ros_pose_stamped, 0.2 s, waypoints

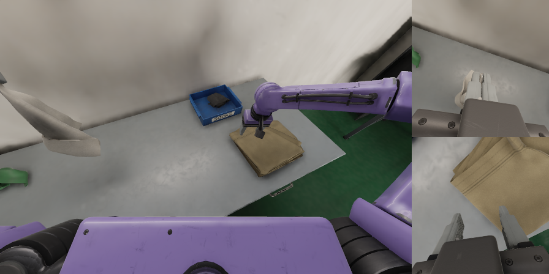R 463 -190 962, 9 0 -100, -1 -100 0, 60. L 412 502 1257, 51 33 -79, 54 -84 0, 5. Base. Head 0 57. Camera 120 0 1452, 54 0 -84, 0 -100 0
right_pose: {position: {x: 0.4632, y: -0.1901, z: 0.9622}, orientation: {x: 0.999, y: -0.003, z: 0.045, w: 0.001}}
right_gripper: {position: 0.0601}
left_pose: {position: {x: 0.4119, y: 0.5020, z: 1.2574}, orientation: {x: -0.908, y: -0.268, z: -0.309, w: 0.090}}
left_gripper: {position: 0.0052}
base: {forward: 0.0000, left: 0.0000, turn_left: 0.000}
head: {pan: 0.000, tilt: 1.000}

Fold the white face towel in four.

left_pose: {position: {x: 0.4106, y: 0.4399, z: 1.2772}, orientation: {x: -0.922, y: -0.216, z: -0.314, w: 0.073}}
left_gripper: {position: 0.0066}
